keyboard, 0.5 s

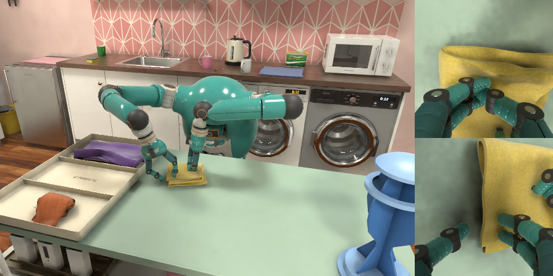R -144 578 960, 37 93 5, 92 -37 11, 32, tips 0 -25 145, 12 24 146, -12 24 147. L -52 579 1009, -17 99 0, 11 2 -99, 0, tips 0 -2 142, 12 0 143, -12 -2 145. Base. Camera 1408, 0 41 91, 100 -1 0

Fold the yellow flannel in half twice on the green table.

R> d8 f1 i1 l4 x11 thumb 0 5 1 index 0 -5 0 middle 0 -6 0
